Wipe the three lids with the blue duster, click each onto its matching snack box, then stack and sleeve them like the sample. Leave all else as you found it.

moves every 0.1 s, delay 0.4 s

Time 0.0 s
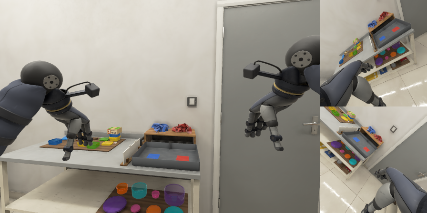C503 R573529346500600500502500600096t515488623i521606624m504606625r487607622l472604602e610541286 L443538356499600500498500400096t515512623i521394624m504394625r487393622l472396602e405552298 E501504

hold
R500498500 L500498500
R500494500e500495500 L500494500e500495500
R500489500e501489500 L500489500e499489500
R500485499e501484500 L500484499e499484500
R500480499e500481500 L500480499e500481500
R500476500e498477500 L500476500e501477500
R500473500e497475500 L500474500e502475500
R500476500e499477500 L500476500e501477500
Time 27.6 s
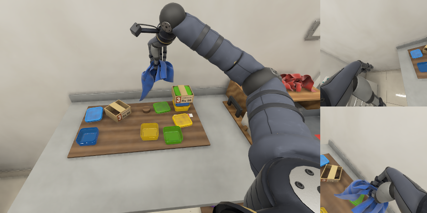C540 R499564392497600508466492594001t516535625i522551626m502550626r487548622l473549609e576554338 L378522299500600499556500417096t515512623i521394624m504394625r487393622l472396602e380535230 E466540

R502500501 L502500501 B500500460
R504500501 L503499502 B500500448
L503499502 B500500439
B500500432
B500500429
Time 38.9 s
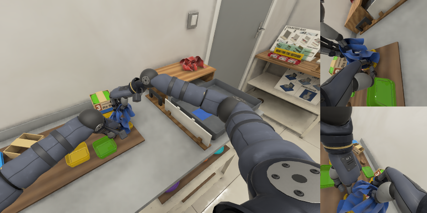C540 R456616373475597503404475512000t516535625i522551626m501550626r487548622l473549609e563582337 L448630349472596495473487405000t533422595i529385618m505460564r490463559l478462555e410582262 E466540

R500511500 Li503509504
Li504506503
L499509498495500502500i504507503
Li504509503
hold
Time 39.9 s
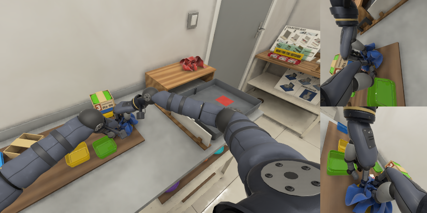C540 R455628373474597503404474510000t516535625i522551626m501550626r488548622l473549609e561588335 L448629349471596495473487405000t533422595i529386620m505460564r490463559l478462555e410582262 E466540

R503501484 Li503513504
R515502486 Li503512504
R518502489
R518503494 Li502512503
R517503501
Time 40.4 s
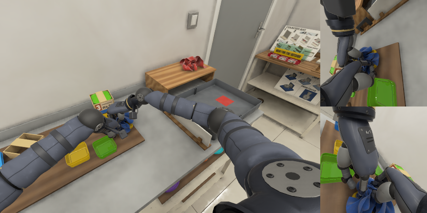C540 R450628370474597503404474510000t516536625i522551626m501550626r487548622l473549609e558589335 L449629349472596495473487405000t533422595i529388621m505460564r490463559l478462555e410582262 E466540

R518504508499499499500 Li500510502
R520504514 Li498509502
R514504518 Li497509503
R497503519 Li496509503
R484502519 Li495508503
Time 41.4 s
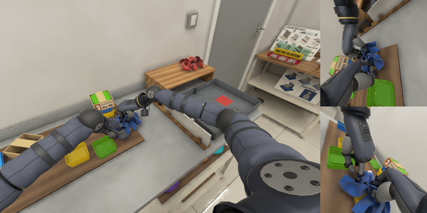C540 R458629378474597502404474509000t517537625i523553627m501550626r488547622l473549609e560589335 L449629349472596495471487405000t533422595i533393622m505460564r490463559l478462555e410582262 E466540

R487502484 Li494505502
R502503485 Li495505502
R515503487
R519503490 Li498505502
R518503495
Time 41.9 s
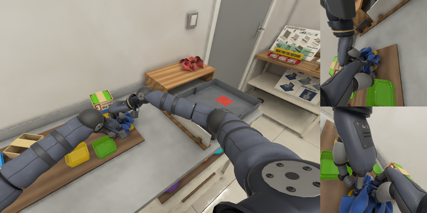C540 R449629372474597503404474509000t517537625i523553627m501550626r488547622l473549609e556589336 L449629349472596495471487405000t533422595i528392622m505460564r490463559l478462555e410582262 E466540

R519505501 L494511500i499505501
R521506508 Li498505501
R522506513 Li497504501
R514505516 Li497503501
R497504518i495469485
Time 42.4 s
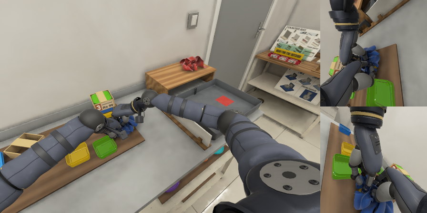C540 R457628368473596504404473510000t517539624i522556627m501550626r488547622l473549609e566589334 L450629349472596496470487405000t533422595i529392622m505460564r490463559l478462555e410582262 E466540

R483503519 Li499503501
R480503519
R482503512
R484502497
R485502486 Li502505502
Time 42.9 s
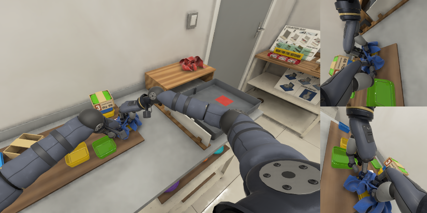C540 R458629377474597502404474509000t517538625i523555627m501551626r488547622l473549609e563589334 L449629349472596495471487405000t533422595i525390621m505460564r490463559l478462555e410582262 E466540

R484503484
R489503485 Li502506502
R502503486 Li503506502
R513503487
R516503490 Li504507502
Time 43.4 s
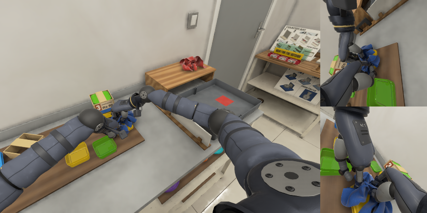C540 R451629374474597503404474509000t517538625i523555627m501551626r488547622l473549609e556590335 L449629349471596495472487405000t533422595i525389621m505460564r490463559l478462555e410582262 E466540

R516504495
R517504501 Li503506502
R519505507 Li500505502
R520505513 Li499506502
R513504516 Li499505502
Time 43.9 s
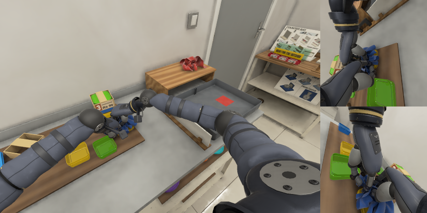C540 R455628368474596504404473509000t517538625i522555627m501551626r488547622l473549609e563590334 L449629349472596496471487405000t533422595i530391621m505460564r490463559l478462555e410582262 E466540

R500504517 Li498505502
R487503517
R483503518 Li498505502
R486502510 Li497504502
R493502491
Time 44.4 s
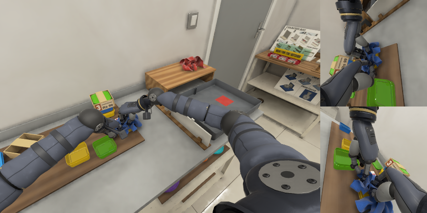C540 R460629375474597503404474509000t518538625i522555627m501551626r488547622l473549609e565590334 L449629349472596495471487405000t533422595i532391621m505460564r490463559l478462555e409582263 E466540

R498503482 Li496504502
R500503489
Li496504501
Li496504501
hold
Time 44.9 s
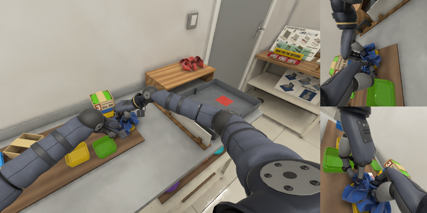C540 R456629372474597503404474509000t518538625i522555627m501551626r488547622l473549609e561590334 L449629349472596495471487405000t533422595i531391622m505460564r490463559l478462555e409582263 E466540

R499502502 Li495503502
R499495502500502499500
R498486501499505499500
R498474501499508498500 Li498503501
R499464501499510497500 Li499503501
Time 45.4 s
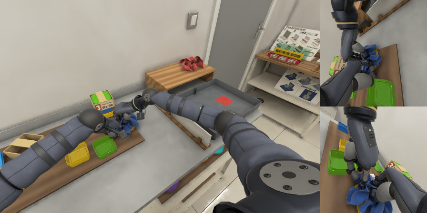C540 R456629372474597503404474509000t518538625i522555627m501551626r488547622l473549609e561590334 L449629349472596495471487405000t533422595i529391622m505460564r490463559l478462555e409582263 E466540

R499457501499512497500
R499455501498513497500 L497508498i502506502
R498454501498513496500 L497500499i504507502e501492504
R498455501499512496500 L497488499i504508503
R499458500499511497500 L497473500i502509503
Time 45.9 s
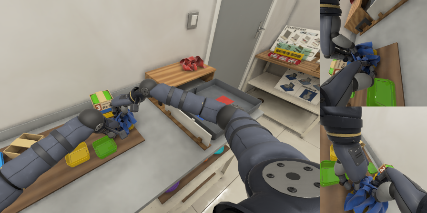C540 R456613372479598505406478525000t517538625i522554627m501551627r488547622l473549609e563583337 L449630349472596495472486405000t533422595i524386620m505460564r490463559l478462555e410582262 E466540

R500462499499510497500e490479507 L496460500498500500500i502502500
R500472499499508498500 L487455502498499498500i501498499
R499482500500505498500 L476456504498499497500i501496499
R498491500500502499500 L466459506497499496500i500497499
L460463506497499495500
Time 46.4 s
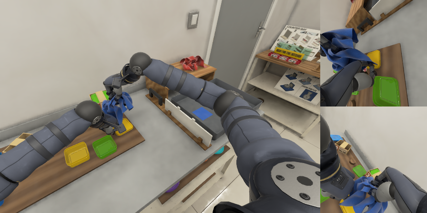C540 R456589371486599507413485546000t517538625i522554627m501551627r488547622l473549609e558572341 L447619348471595491473483405000t533422595i528395623m505460564r490463559l478462555e409575263 E466540

L454473507497500494500
L449486508497499494500
L447502508497499494500
L450517508497499494500
L457531508497499494500
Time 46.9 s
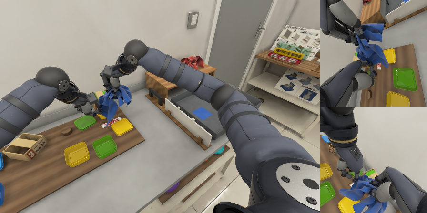C540 R456584371488599507415486550000t517538625i522554627m501551627r488547622l473549609e556569342 L425597351480597485472480406000t533422595i529391621m505460564r490463559l478462555e404564263 E466540

L464539507498499496500
L475542505499500498500
L484540503499500499500
L492532502
L497522501
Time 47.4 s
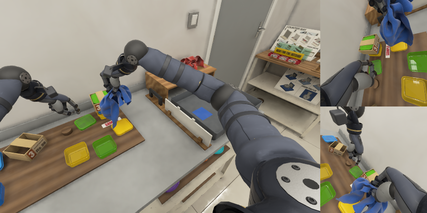C540 R456584371488599507415486550000t517538625i522554627m501551627r488547622l473549609e556569342 L403609355491597480472478407000t533422595i529391621m505460564r490463559l478462555e407564265 E466540

L499511500501500500500
R500500500500501500500
hold
hold
hold
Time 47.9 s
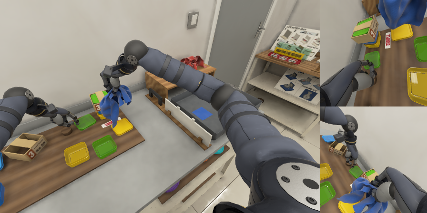C540 R456584371488599507415486550000t517538625i522554627m501551627r488547622l473549609e556569341 L399624356492597479471478407000t533422595i529391621m505460564r490463559l478462555e413568268 E466540

hold
hold
hold
hold
L505505501502500499500
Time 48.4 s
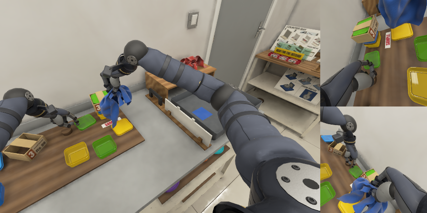C540 R456584371488599507415486551000t517538625i522554627m501551627r488547622l473549609e556569342 L399624356492598479471478407000t533422595i529391621m505460564r490463559l478462555e413568268 E466540

L509510501504500498500
L506513500
L501513499501501499500
L501510500
L501508499
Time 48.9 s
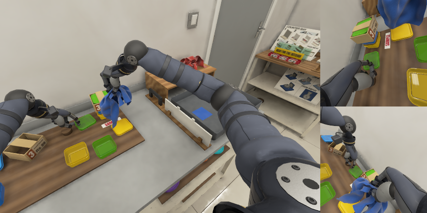C540 R456584371488599507415486551000t517538625i522554627m501551627r488547622l473549609e556569342 L401627356494598482471481406000t533422595i529391621m505460564r490463559l478462555e411571266 E466540

L501507494499501498500
L501507489498503497500e491504493
L502506485496505495500i501502501e491503491
R500500500 L504506480495507494500i502503502
L505506479495508493500
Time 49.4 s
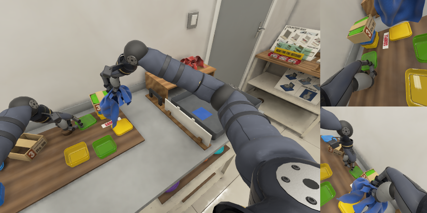C540 R456584372488599507415486551000t517538625i522554627m501551627r488547622l473549609e555569342 L401630356496599484469484406000t533422595i528388620m505460564r490463559l478462555e409575265 E466540

L505506479494507493500i501506503
L505506479494507493500i501507503
L505506479494508493500i500508504
L504506482494506495500i500509504
L503505487495505497500i499510504
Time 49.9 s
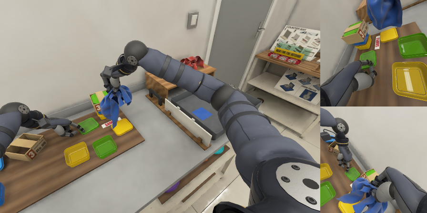C540 R456584371488599507415486551000t517538625i522554627m501551627r488547622l473549609e556569342 L404631347506598480457484411000t533422595i529383619m505460564r490463559l478462555e404578259 E466540

L501505492496503499500i499511504
hold
Li499510503
L500506497i498510503
Li497511503
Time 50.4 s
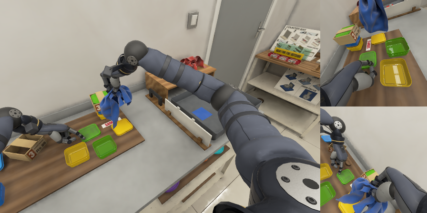C540 R456584371488599507415486551000t517538625i522554627m501551627r488547622l473549609e556569342 L406631340513596475447485416000t533422595i531387620m505460564r490463559l478462555e402580257 E466540

L499506497i497511503
Li497511503
Li496511503
Li496511503
hold
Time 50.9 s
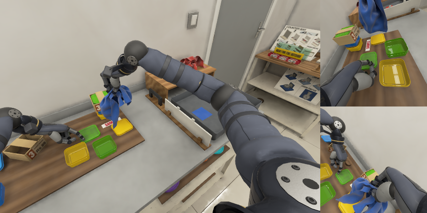C540 R456584371488599507415486551000t517538625i522554627m501551627r488547622l473549609e556569342 L406631340514596475447485416000t533422595i530390621m505460564r490463559l478462555e402580257 E466540

hold
R490500496 Li496510503
R479500491501500499500
R468500485502500498500
R460500481503500498500 Li496509503
R455501479503500498500
R454504481503500498500 Li496508503
